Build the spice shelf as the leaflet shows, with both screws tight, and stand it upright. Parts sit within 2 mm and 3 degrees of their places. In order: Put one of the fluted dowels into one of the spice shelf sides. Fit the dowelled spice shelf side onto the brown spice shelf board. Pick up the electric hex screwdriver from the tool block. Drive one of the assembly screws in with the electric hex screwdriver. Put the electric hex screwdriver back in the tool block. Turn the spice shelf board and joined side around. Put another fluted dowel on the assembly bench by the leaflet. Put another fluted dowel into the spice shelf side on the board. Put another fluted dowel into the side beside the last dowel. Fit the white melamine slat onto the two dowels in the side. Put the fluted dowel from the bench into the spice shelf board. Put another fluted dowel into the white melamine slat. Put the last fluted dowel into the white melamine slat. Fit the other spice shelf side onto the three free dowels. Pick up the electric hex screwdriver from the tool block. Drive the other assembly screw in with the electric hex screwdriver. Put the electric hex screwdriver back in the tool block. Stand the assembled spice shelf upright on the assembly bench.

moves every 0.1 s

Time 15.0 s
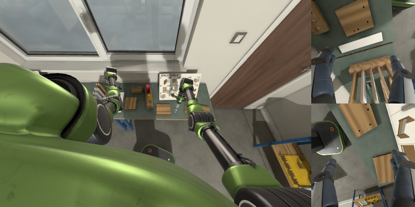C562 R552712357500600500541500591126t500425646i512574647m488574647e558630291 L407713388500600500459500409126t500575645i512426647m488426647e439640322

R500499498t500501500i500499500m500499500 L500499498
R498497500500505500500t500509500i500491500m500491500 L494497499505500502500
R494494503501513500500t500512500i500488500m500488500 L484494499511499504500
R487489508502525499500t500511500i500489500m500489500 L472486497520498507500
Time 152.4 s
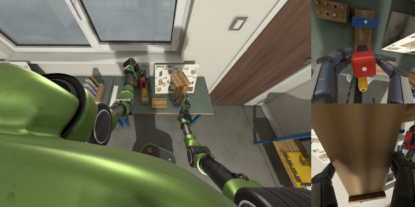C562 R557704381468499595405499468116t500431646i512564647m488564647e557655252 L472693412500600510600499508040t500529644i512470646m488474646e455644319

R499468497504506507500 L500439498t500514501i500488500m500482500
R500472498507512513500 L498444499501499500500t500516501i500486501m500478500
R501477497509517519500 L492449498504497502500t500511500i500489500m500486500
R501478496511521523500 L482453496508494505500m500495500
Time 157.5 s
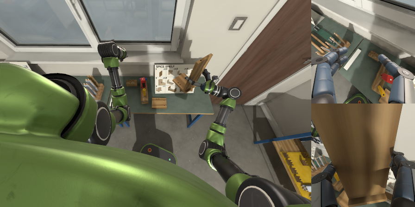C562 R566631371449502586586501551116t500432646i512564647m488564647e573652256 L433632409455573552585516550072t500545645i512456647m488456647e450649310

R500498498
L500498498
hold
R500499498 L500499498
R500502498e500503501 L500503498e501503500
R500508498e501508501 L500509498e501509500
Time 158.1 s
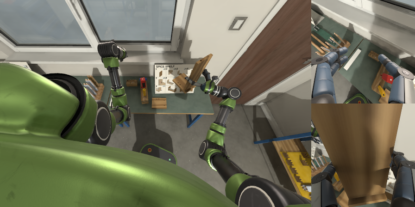C562 R566631371449501586586500551116t500432646i512564647m488564647e573652256 L433632409455573552585516550072t500545645i512456647m488456647e450649310

R500514498e501515501 L500515498e501515500
R500520498e501521501 L500521498e501521501
R500525499e501525501 L501526499e501526500
R500531499e500528501 L501531499e501529498
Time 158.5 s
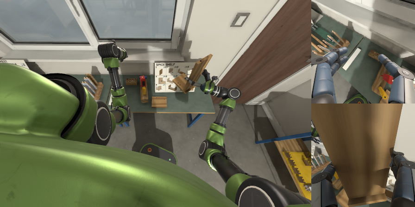C562 R566632371449502586586500551116t500432646i512564647m488564647e573651256 L433633409455573552585516550072t500545645i512456647m488456647e450648310

R500531499e500528501 L500532498e501530498
R500531498e500528501 L500531498e501530498
R500528498e500528501 L500529498e501529499
R500527498e501528501 L500528498e501528500
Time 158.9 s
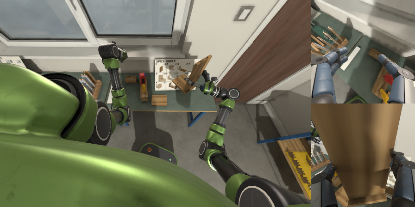C562 R566633371449502586586501551116t500432646i512564647m488564647e573651256 L433634409455573552585516550072t500545645i512456647m488456647e450649309

R500525498e501528502 L500526499e500528501
R500526498e501528502 L500527499e500528501
R500525498e501528502 L500526499e500528502
R500526499e501528502 L500527498e500528501
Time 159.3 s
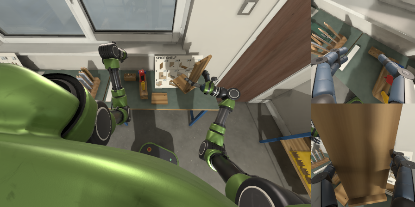C562 R566633371449502586586500551116t500432646i512564647m488564647e573651256 L433634409455573552585516550072t500545645i512456647m488456647e450649309

R500527499e501528501 L500528498e501528500
R500527499e501527501 L500527498e501528501
R500526498e501527501 L500526499e500527501
R500526498e501527501 L500526499e501527501
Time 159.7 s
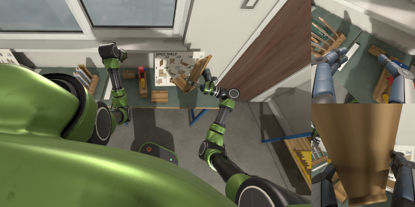C562 R566633371449501586586501551116t500432646i512564647m488564647e573651256 L433634409455573552585516550072t500545645i512456647m488456647e450649309

R500524498e501527501 L500525499e500527502
R500525498e501527502 L500526498e501528501
R500525499e501528502 L500526498e500528501
R500527499e501528502 L500527498e501528501
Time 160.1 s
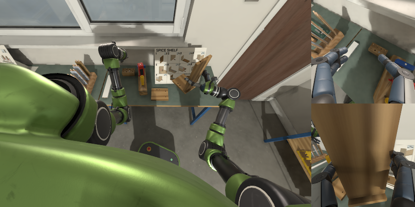C562 R566633371449501586586500551116t500432646i512564647m488564647e573651256 L433633409455573552585516550072t500545645i512456647m488456647e450649309

R500527499e501528501 L500528499e501528501
R500527498e501528501 L500527499e501528501
R500526498e501528501 L500527499e501528501
R500526498e501528501 L500527498e501528501
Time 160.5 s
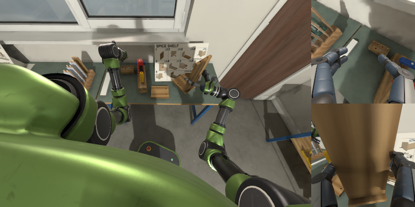C562 R566633371449501586586500551116t500432646i512564647m488564647e573651256 L433634409455573552585516550072t500545645i512456647m488456647e450649309

R501525499e501528502 L500526498e500528502
R501521499e501528503 L500522498e500527504
R500516499e501523503 L500517499e500522505
R500510499e501515502 L500510499e500514504
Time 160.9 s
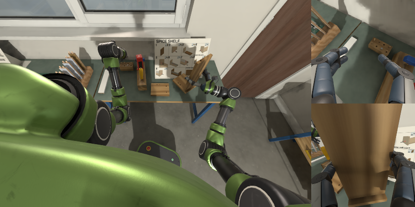C562 R566631371449502586586501550116t500432646i512564647m488564647e573651256 L433632409455573552585516550072t500545645i512456647m488456647e450649310

hold
hold
R500499498
hold
hold
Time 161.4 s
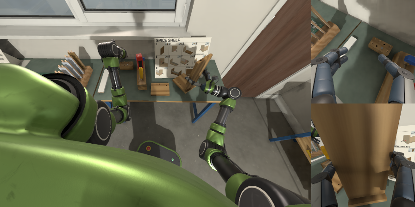C562 R566631371449501586586500551116t500432646i512564647m488564647e573652256 L433632409455573552585516550072t500545645i512456647m488456647e450649311

R500504499
R500509500
R499517500500500501500
R499520500
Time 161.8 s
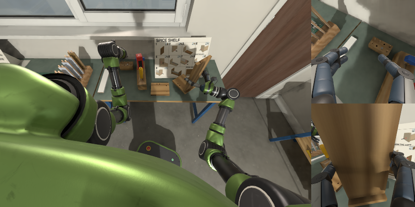C562 R566634371449501586586501551116t500432646i512564647m488564647e573652256 L433632409455573552585516550072t500545645i512456647m488456647e450649311

R499516499
hold
hold
hold
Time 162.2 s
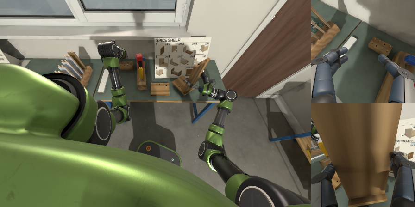C562 R566638371449501586586501551116t500432646i512564647m488564647e572652255 L433632409455573552585516550072t500545645i512456647m488456647e450649311

hold
R501505498499502498500
R501511497498504497500
R500514497498504497500
